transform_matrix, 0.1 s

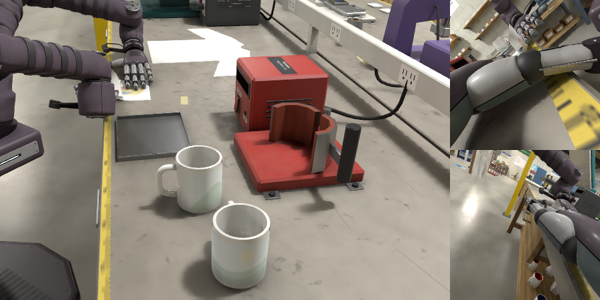R 267 315 829, -42 17 -89, -54 74 40, 32, tips 61 118 82, 27 160 110, 4 170 117, -20 161 112, -41 136 96. L 211 542 817, 32 -26 -91, -62 67 -41, 114, tips 130 18 39, 27 -160 109, 5 -172 116, -18 -160 112, -41 -136 96. Camera 1119 -381 1366, -45 74 -50, 84 54 3
right matrix: -0.726 -0.543 -0.422 0.267 -0.653 0.737 0.175 0.315 0.216 0.403 -0.889 0.829; gripper: 0.032; thumb: 0.061 0.118 0.082; index: 0.027 0.160 0.110; middle: 0.004 0.170 0.117; ring: -0.020 0.161 0.112; little: -0.041 0.136 0.096
left matrix: -0.715 -0.620 0.322 0.211 -0.697 0.667 -0.263 0.542 -0.052 -0.413 -0.909 0.817; gripper: 0.114; thumb: 0.130 0.018 0.039; index: 0.027 -0.160 0.109; middle: 0.005 -0.172 0.116; ring: -0.018 -0.160 0.112; little: -0.041 -0.136 0.096

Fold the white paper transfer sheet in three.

right matrix: -0.727 -0.537 -0.428 0.267 -0.648 0.742 0.171 0.313 0.226 0.401 -0.888 0.829; thumb: 0.061 0.118 0.083; middle: 0.004 0.171 0.116; ring: -0.020 0.160 0.112; little: -0.040 0.135 0.097
left matrix: -0.718 -0.620 0.318 0.212 -0.694 0.671 -0.259 0.542 -0.053 -0.407 -0.912 0.814; thumb: 0.129 0.020 0.043; index: 0.027 -0.160 0.110; middle: 0.005 -0.171 0.116; ring: -0.018 -0.161 0.111; little: -0.041 -0.137 0.095
